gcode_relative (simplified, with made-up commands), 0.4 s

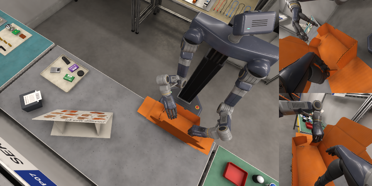R 459 -86 141, 5 26 -96, 63 74 23, 96, tips 16 -12 123, 21 106 124, 4 106 126, -12 107 122, -28 105 102. L 504 121 67, 23 0 -97, -1 100 -1, 0, tips 15 -37 124, 21 -48 125, 6 -49 124, -13 -49 121, -28 -49 109. Base. Camera 925 -118 1183, -39 -19 -90, -55 84 5

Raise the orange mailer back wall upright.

T1 G91 G1 X-13.4 Y-25.5 Z3.7 A7.0 B-3.2 C19.7 S95.5
T2 M100 (thumb) 1.3 0.0 -1.0
